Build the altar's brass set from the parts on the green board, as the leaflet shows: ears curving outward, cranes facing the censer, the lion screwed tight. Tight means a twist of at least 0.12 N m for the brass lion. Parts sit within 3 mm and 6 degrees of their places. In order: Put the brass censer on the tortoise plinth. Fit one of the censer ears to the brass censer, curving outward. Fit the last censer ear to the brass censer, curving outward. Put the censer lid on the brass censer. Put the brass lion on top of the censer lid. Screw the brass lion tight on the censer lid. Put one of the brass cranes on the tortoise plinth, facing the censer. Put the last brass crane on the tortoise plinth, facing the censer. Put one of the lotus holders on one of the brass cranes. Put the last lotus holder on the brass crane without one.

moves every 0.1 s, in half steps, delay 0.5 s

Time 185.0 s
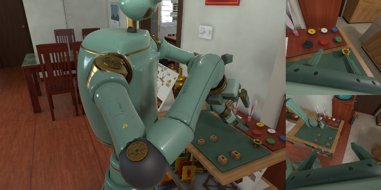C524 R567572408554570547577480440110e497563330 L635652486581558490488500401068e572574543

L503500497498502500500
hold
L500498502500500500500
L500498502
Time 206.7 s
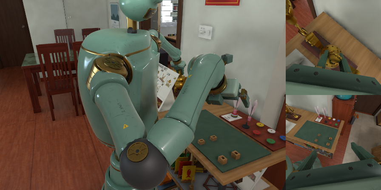C524 R567572408554570547578481440110e497563330 L575629658533586539578499437033e513542594

hold
L498500500500500500527
hold
hold
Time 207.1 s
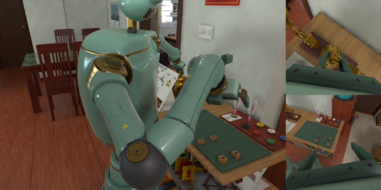C524 R567572408554570547578481440110e497563330 L575629658536586536572499430033e511544594

hold
hold
hold
hold
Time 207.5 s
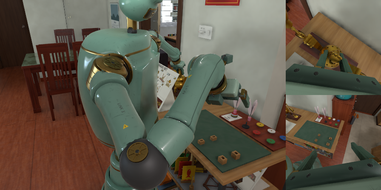C524 R567572408554570547578481440110e497563330 L575629658536586536572499430051e511544594

L497492497
L495486495
L490478491
L489468487
L485460486
L485454484
L483448484500498498500
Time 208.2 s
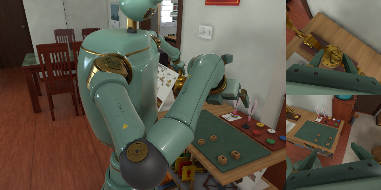C524 R567572408554570547578480440110e497563330 L575628658536586536572499430060e510544595

L483442484503496497500
L483436484505492495500
L483430484506486493500
L485420486508482492500
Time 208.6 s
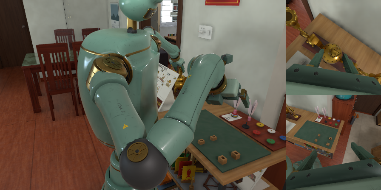C524 R567572408554570547578480440110e497563330 L572621655536586537572499430060e503536594

L484416488512480493500e470442478
L484424488512480493500e472454479
L488436491510482492500e478464480
L491452494508486494500e485476486
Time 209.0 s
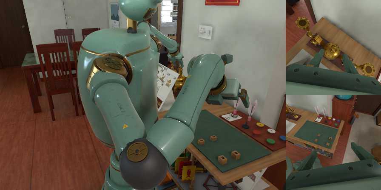C524 R567572408554570547577480440110e497563330 L568608652537584541575499434060e495525592

L495468497505490497500
L496484499
hold
hold
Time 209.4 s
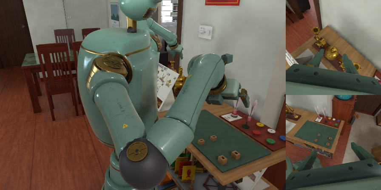C524 R567572408554570547577480440110e497563330 L565593650535578552583500444060e490516588

hold
hold
hold
L500502500
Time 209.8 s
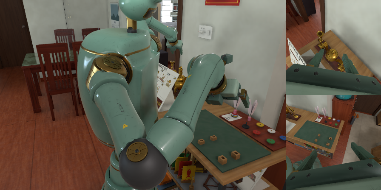C524 R567572408554570547578480440110e497563330 L564585649533575557587500451060e488512586

hold
hold
hold
hold
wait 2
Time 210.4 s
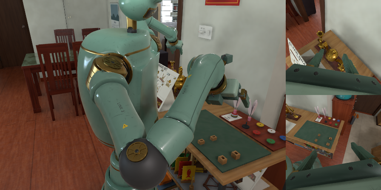C524 R567572408554570547578480440110e497563330 L564585649533575557587500451060e488512586

hold
hold
hold
hold
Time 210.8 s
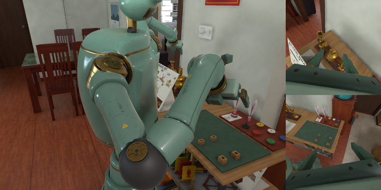C524 R567572408554570547578480440110e497563330 L564585649533575557587500451060e488512586

hold
hold
hold
hold
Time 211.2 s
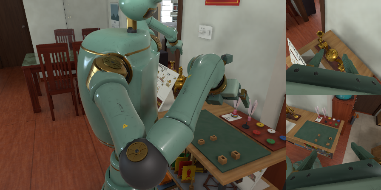C524 R567572408554570547578480440110e497563330 L564585649533575557587500451060e488512586

done
